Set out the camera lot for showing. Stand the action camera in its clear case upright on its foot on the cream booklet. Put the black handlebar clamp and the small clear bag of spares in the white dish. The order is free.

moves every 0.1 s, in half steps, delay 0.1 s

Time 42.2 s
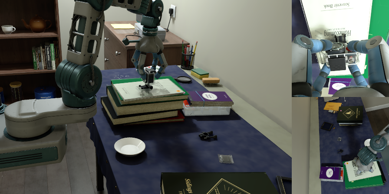C525 R507613552500600500548500588057t500464656i534500656m500539657r459500657e461531499

Ri473503488m502469486r529504489
Ri473504488m502470487r529504489
Ri474504488m502470487r529504489
R500508500i479504491m502475490r524504492
Rt500510498i484503494m502478492r517503496
Rt500495503i510503505m501495501r494503504
Rt500471507i552501504m501524507r451501501
Rt500454505i580500489m500547503r431500491
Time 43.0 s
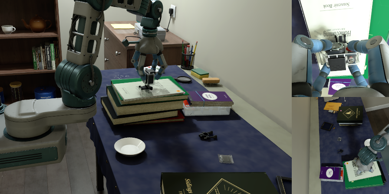C525 R507613552500600501548499588058t500463657i535500657m500540657r458500657e461531499

Rt500451498i572500483m500551498r433500482
Ri543500482m500536494r456500479
Ri517500489
Rt500495498i513500490m500507498r488500491
hold
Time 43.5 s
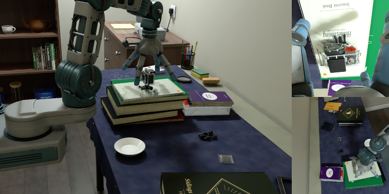C525 R507614552500600500548500588161t500408658i615500646m500591658r381500643e461531500

R500492500
R500480500
R502458498
R503436496t500501500m500499500
R518432479500498500500t500504501m500495502
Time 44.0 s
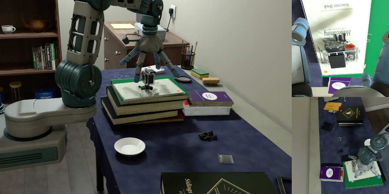C525 R507610552500600500548500588161t500406657i624500638m500594657r376500638e460530499

R543448449500496500500t500512504i498500502m500482506r503500503
R564472425500492500500t500505500i500500499m500495500r501500500
R572494415500490500500t500503499m500498498
R572510415498488500500t500506498i501500499m500497497
R570518414498490500500t500509499m500493498r499500499
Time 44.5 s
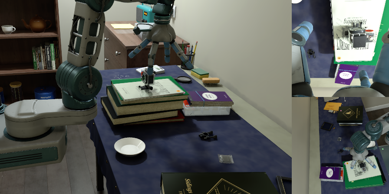C525 R519599539500600501543499590151t500414659i624500638m500585659r377500639e463530493

R570522414500490500500t500511499m500490499
R570528416500488500500t500502500m500494500
R570532418500488500500t500507501i498500502m500490501r501500501
R568536418498490498500t500506500i499500500m500495500r500500499
R568538416498490498500t500511500i500500499m500490500
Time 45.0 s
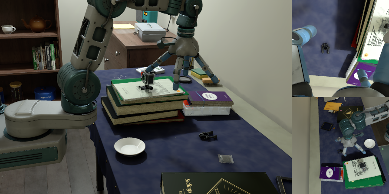C525 R538605516499600500533500594132t500424658i624500638m500575658r376500638e474533485

R566538413500490498500t500510499i501500499m500491499r499500499
R568540416500490498500t500511500m500490500
R567538420500488498500t500511500m500489500
R569538422498488500500t500512500m500489500
R572540419498490500500t500511500m500489500
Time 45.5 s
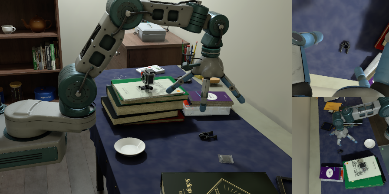C525 R556615494500600501523500597101t500441658i624500638m500561658r376500638e487540478

R568552424500490498500t500512500m500488500
R561566433500490498500t500506500m500488500
R543574449500490498500t500505500m500488500
R524578470498490498500t500506500m500494500
R511566488m500495500
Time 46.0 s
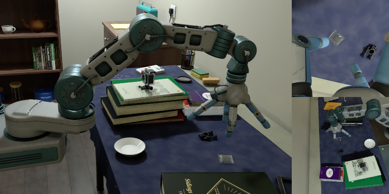C525 R573631475499600500513500599071t500455658i624500638m500544658r376500638e502553471

R502544498500496498500t500507498i498500502m500490497r502500502
R500522502t500502499i500500501m500497499r501500500
Rm500500499
Rt500498501i501500499m500503501
R500500502
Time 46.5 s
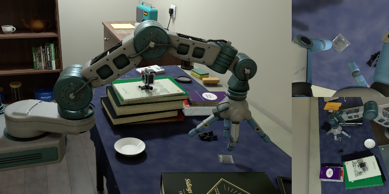C525 R574641473500600501509500600056t500462657i624500639m500537657r376500638e505557470

hold
R500504500
R500512502t500501500m500499500
R500526502t500503499i499500500m500496499
R500542502500498500500t500503499i497500503m500495499r503500503
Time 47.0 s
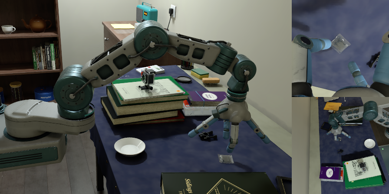C525 R574643474500600500509500600059t500461657i624500638m500539657r376500638e505557470

R500550500i499500500m500497500r501500500
R500552498t500502500i496500504m500497499r502500502
R500544498t500499501i502500498m500502501r498500498
R498530498t500499501m500500501
R498516500t500503501m500497501
